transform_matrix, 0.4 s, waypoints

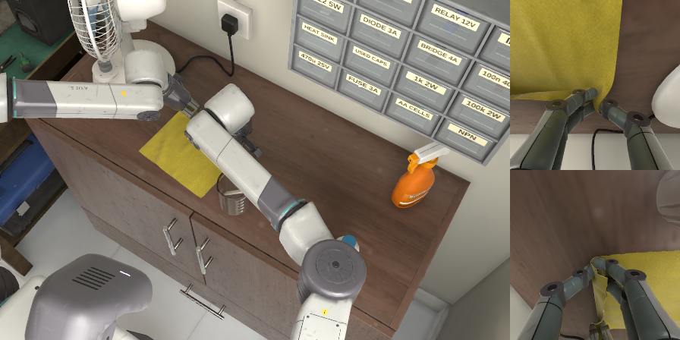R 667 173 824, 19 10 -98, -96 20 -17, 0, tips 0 -7 146, 12 5 147, -12 4 148. L 698 327 827, 38 -12 -92, 22 98 -3, 0, tips 0 8 146, 12 -5 148, -12 -5 147. Camera 118 -215 1950, 41 25 -88, 53 -85 1
right matrix: -0.184 -0.964 0.194 0.667 -0.974 0.205 0.096 0.173 -0.132 -0.171 -0.976 0.824; gripper: 0.000; thumb: 0.000 -0.007 0.146; index: 0.012 0.005 0.147; middle: -0.012 0.004 0.148
left matrix: -0.899 0.219 0.379 0.698 0.188 0.975 -0.118 0.327 -0.395 -0.035 -0.918 0.827; gripper: 0.000; thumb: 0.000 0.008 0.146; index: 0.012 -0.005 0.148; middle: -0.012 -0.005 0.147

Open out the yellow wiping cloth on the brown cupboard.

right matrix: -0.182 -0.963 0.198 0.667 -0.974 0.204 0.101 0.173 -0.137 -0.174 -0.975 0.824; thumb: 0.000 0.004 0.141; index: 0.012 -0.004 0.143; middle: -0.012 -0.007 0.143
left matrix: -0.896 0.220 0.387 0.698 0.190 0.975 -0.114 0.328 -0.402 -0.028 -0.915 0.827; thumb: 0.000 -0.002 0.142; index: 0.012 0.005 0.145; middle: -0.012 0.001 0.144
